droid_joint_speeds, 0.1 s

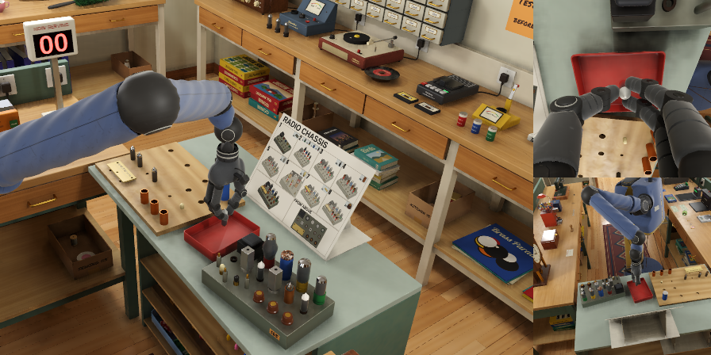R joints 23 124 -44 110 -64 24 -38, 383 -818 117, -1 0 -100, -69 72 0, 4, tips 0 -15 176, 15 14 178, -15 11 178. Torso joints 606. Base. Camera -1025 -982 1127, 85 3 -53, 8 -99 6

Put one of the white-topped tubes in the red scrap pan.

[-0.07, -0.07, 0.06, -0.03, 0.04, -0.01, -0.23, 1.00, 0.000, 0.000, 0.000, 0.000, 0.000, 0.000, 0.000, 0.000, 0.000, 0.000, 0.000, 0.000, 0.00]
